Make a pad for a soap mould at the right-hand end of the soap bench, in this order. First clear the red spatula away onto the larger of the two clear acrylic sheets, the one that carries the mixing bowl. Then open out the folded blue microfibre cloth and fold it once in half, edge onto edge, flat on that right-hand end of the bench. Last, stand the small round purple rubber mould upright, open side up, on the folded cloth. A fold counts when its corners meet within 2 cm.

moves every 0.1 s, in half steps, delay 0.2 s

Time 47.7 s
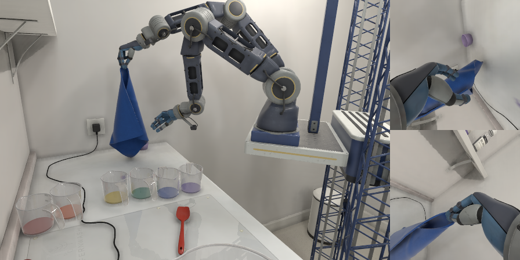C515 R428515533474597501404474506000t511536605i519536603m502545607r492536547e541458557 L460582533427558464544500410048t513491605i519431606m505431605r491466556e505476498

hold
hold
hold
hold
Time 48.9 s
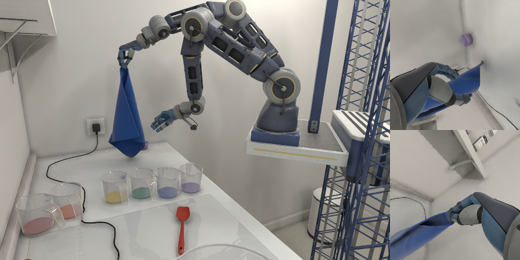C515 R428515533474597501404474506000t511536605i519536603m502545607r492536547e541458557 L460582533427558464544500410048t513491605i519431606m505431605r491466556e505476498

hold
hold
hold
hold
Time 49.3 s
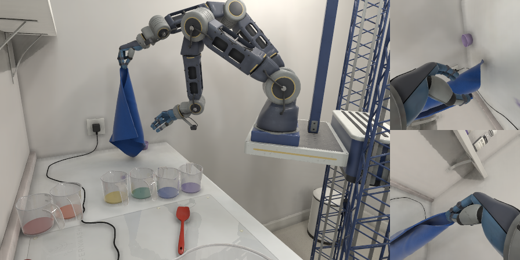C515 R428515533474597501404474506000t511536605i519536603m502545607r492536547e541458557 L460582533427558464544500410048t513491605i519431606m505431605r491466556e505476498

hold
hold
hold
hold
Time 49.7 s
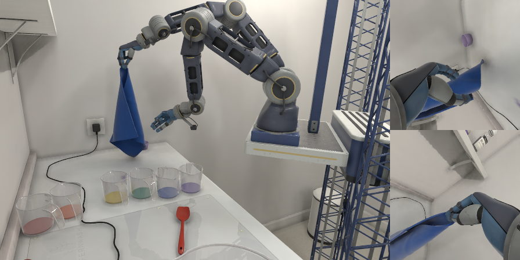C515 R428515533474597501404474506000t511536605i519536603m502545607r492536547e541458557 L460582533427558464544500410048t513491605i519431606m505431605r491466556e505476498

hold
hold
hold
hold
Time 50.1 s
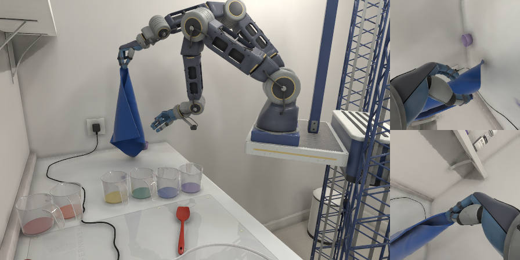C515 R428515533474597501404474506000t511536605i519536603m502545607r492536547e541458557 L460582533427558464544500410048t513491605i519431606m505431605r491466556e505476498

hold
hold
hold
hold
